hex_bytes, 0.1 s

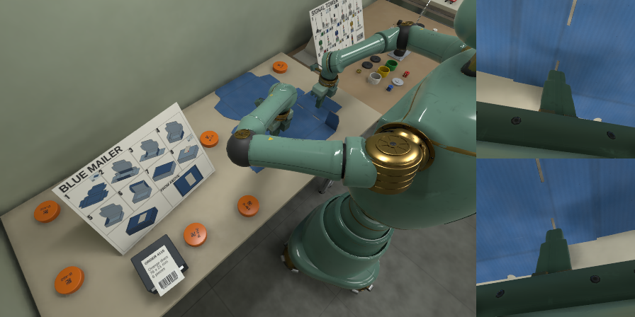R 346 799 805, 0 100 -1, 75 0 66, 0. L 147 799 634, 0 100 -1, 75 0 67, 0. Base. Camera 868, 0 83 55, 100 -1 0

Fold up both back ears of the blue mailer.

8F68A8858800800800FFD8FA74E85D800800800FF4800800800
